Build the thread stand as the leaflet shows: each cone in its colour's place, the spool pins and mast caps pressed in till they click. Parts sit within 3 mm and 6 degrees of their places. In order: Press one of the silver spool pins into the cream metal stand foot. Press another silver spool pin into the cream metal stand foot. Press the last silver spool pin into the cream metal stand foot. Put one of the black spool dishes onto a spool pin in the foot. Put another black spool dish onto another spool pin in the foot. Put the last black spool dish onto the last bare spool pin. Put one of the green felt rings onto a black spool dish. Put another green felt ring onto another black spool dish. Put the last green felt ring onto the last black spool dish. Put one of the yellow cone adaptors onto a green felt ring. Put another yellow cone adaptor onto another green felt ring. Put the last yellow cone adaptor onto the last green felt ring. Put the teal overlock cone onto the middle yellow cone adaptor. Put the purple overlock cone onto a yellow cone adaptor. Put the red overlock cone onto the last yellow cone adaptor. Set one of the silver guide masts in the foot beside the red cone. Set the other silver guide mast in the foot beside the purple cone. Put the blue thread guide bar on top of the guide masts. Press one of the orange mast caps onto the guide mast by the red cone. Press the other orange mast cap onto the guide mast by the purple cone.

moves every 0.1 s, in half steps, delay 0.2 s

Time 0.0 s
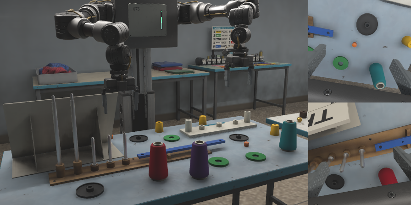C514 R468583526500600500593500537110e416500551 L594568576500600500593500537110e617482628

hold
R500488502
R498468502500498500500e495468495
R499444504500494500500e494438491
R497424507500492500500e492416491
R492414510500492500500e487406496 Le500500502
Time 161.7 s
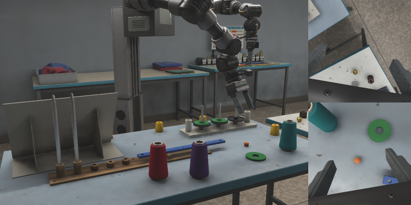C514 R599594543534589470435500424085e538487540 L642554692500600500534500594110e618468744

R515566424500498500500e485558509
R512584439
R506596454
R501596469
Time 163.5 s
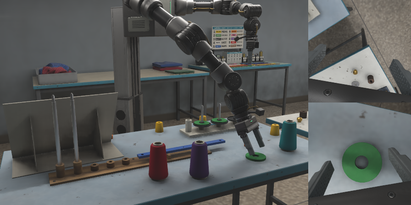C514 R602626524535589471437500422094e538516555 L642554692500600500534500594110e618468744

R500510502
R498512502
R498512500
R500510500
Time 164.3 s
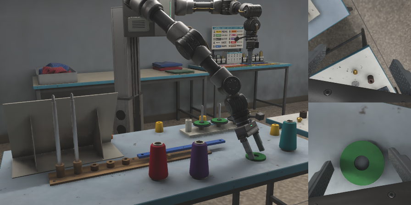C514 R602631525535589471437500422094e539522562 L643554692500600500534500594110e618468744

R500504500
R500506500
hold
R500504500
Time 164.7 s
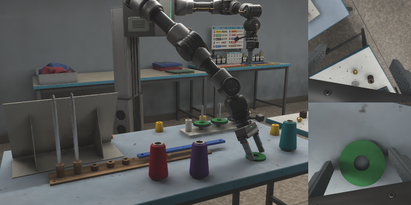C514 R602632525535589471437500422094e539524564 L643554692500600500534500594110e618468744

R500502498
R500504500
R500500500
hold
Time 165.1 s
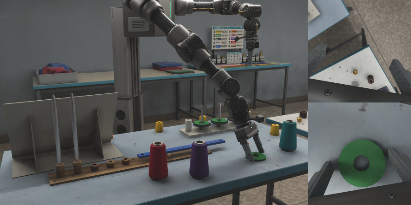C514 R602632525535589471437500422094e539526566 L642554692500600500534500594110e618468744

hold
hold
hold
hold
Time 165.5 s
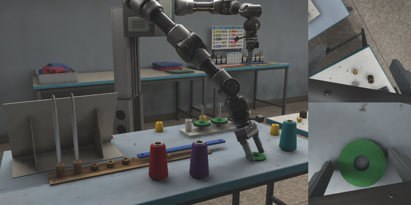C514 R602632525535589471437500422094e539525565 L642554692500600500534500594110e618468744

R500498500
hold
R498498498
hold
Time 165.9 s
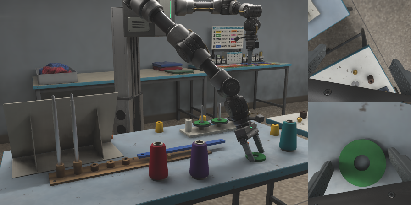C514 R602632525535589471437500422094e539525565 L643554692500600500534500594110e618468744

hold
hold
R500498500500500500496
hold
R500500500
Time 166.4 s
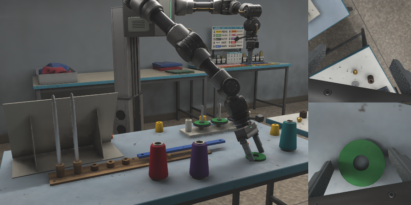C514 R602632525535589471437500422094e539524564 L643554692500600500534500594110e618468744

hold
R500500502500498500496
hold
R500500500500500500496
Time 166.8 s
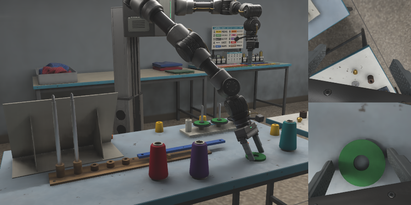C514 R602632525535589471437500422086e539524564 L643554692500600500534500594110e618468744

hold
R500500500500500500496
hold
R500500500500500500496
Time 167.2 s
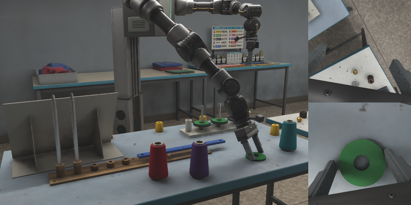C514 R602632525535589471437500422078e539524564 L643554692500600500534500594110e618468744

hold
R498500500500500500496
hold
R500498498500500500496
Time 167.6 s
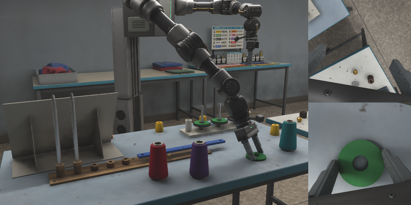C514 R602632525535589471437500422072e539524564 L643554692500600500534500594110e618468744

hold
R500500500500500500496
hold
hold
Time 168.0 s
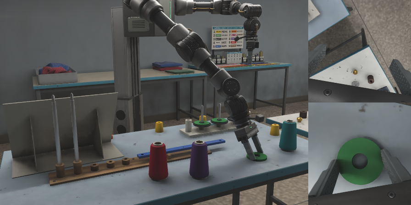C514 R602632524535589471437500422071e539524564 L643554692500600500534500594110e618468744

R500498500
hold
hold
R500494502
R500486502
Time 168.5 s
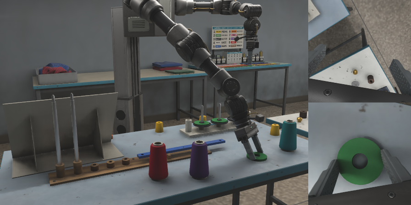C514 R602632525535589471437500422071e539524564 L643554692500600500534500594110e618468744

R500482502
R500478498
R500470500
R500454500
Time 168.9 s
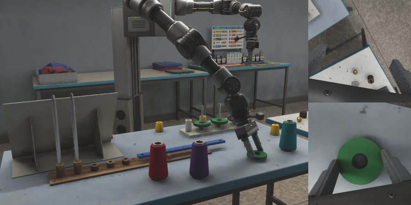C514 R602629525535589471437500422071e538519558 L643554692500600500534500594110e618468744

R500430502
R503412504
R503412518502502500500
R505420538502504500500
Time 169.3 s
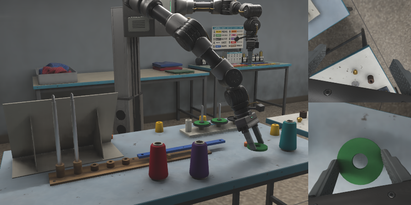C514 R602617525536589471437500422071e536505545 L643554692500600500534500594110e618468744

R509438561500508502500
R512456579500510502500e528472509
R515468589500512500500e536484522
R516474591500512500500
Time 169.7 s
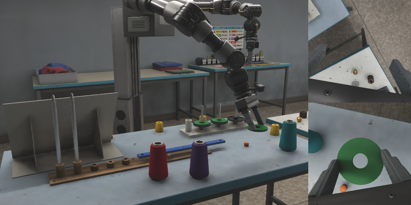C514 R603601535534589470434500425071e537495541 L642554692500600500534500594110e618468744

R513474589500510502500
R513474587500510502500
R511476589500510500500
R510478592500510500500
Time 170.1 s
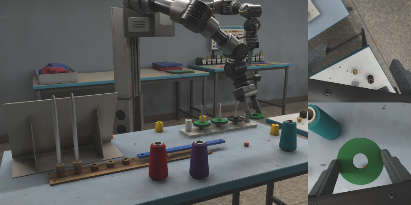C514 R607595554532589468428500430071e545494548 L643554692500600500534500594110e618468744

R512478591500512502500
R514480591500512502500
R514484591498512500500e550504577
R512488591498510500500e546504579
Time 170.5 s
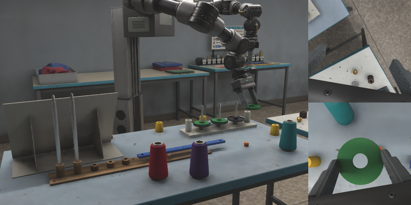C514 R609590573529589466423501436071e554496560 L643554692500600500534500594110e618468744

R506490592e540504576
R498494596500502500500e540490578
R494498592e541476584
R492502593e538474589
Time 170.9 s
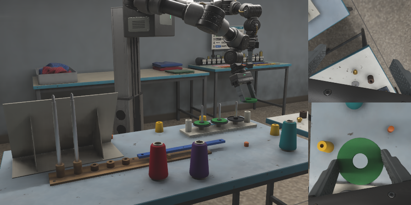C514 R611588596527589463419500441071e564496577 L643554692500600500534500594110e618468744

R488502593e532478592
R487502591e524486589
R489506591
R492514583
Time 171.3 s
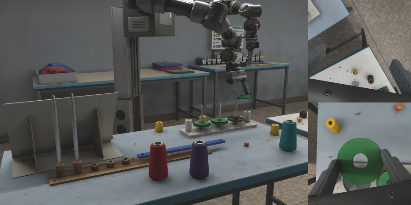C514 R609588614527589463419500441071e570491597 L643555692500600500534500594110e618468744

R495528552
R497536521
R500526502
R500510498
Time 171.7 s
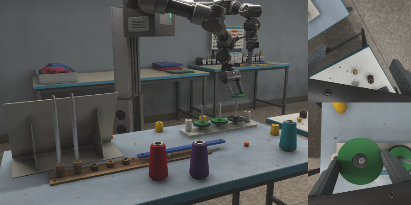C514 R608592628527589463419500441071e570496609 L643554692500600500534500594110e618468744

hold
hold
hold
hold
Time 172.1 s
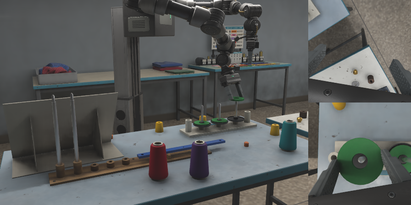C514 R608595628527589463419500441071e570497609 L643554692500600500534500594110e618468744

hold
hold
R500504498
R500510498
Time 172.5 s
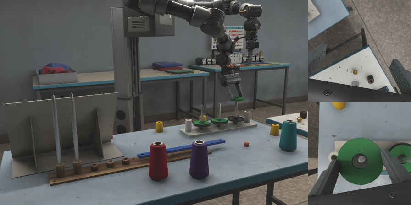C514 R608595628527589463419500441071e570497609 L643554692500600500534500594110e618468744

R497516496
R497522496
R498530498
R500534502
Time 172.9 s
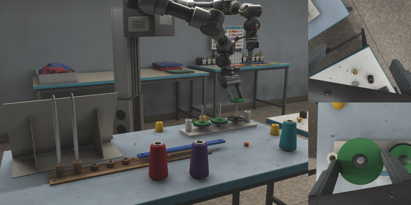C514 R607598627527589463419500441071e569499609 L643554692500600500534500594110e618468744

R500540502
R500544502e483540509
R500542500e480544503
R500538498e480540501
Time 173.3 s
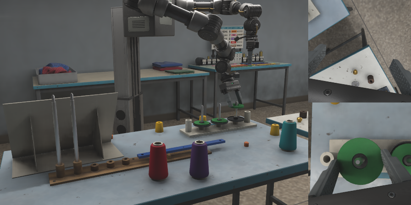C514 R608608628527589463419500441071e566506612 L643554692500600500534500594110e618468744

R500532498e482532503
R500526500e487524504
R502520500e490520504
R500516500e492516501
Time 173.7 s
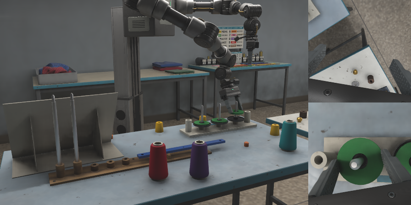C514 R608614627527589463419500441071e563513613 L643554692500600500534500594110e618468744

R500508500
hold
hold
hold
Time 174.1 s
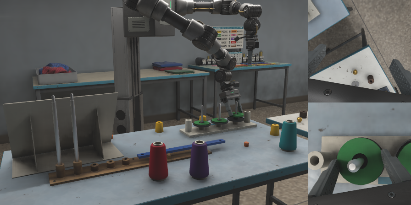C514 R608616627527589463419500441071e562515613 L643554692500600500534500594110e618468744

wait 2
R498502500
hold
R498502500
R498504500
R498506500
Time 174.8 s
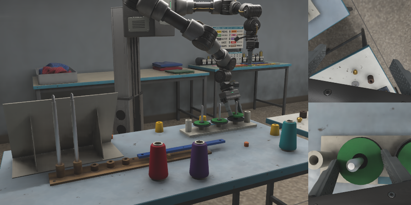C514 R608616627527589463419500441071e561516613 L643554692500600500534500594110e618468744

R498506500
R500504498
R500504498
R500504498
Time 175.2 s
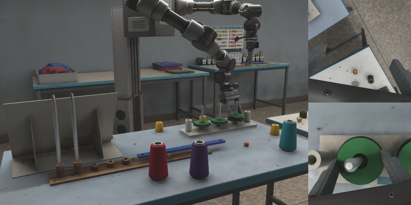C514 R607618627527589463419500441071e561516614 L643554692500600500534500594110e618468744

R500504500
R500500500
hold
hold
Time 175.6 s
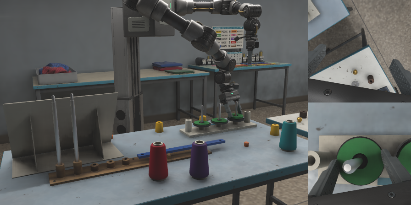C514 R607618627527589463419500441071e561517614 L642554692500600500534500594110e618468744

hold
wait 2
R500498500
R502496502
hold
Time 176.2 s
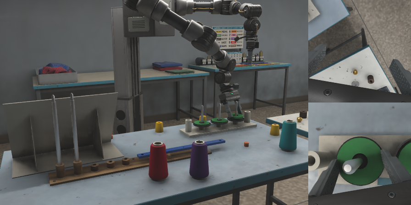C514 R607618627527589463419500441071e561517614 L643554692500600500534500594110e618468744

R501498504
hold
R500500500
hold
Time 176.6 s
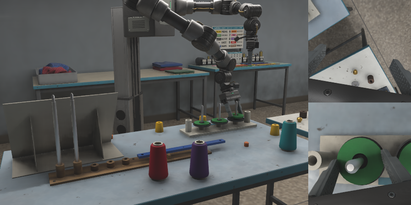C514 R608617628527589463419500441071e561516614 L643554692500600500534500594110e618468744

hold
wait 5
R498502500
hold
R500504500
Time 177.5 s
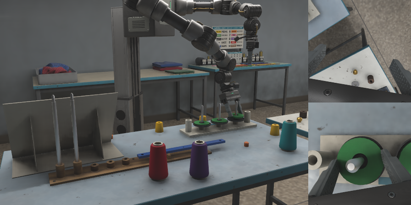C514 R608618627527589463419500441071e561516614 L643554692500600500534500594110e618468744

R500504502
R500504500
R500504500
R498506500
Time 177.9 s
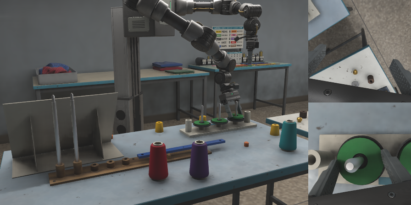C514 R608619628527589463419500441071e561517615 L643554692500600500534500594110e618468744

R498506500
R500504498
R500504500
R500504500
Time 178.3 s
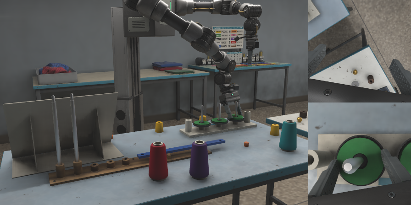C514 R608620628527589463419500441071e560518615 L643554692500600500534500594110e618468744

hold
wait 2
R500500500500500500514
hold
hold
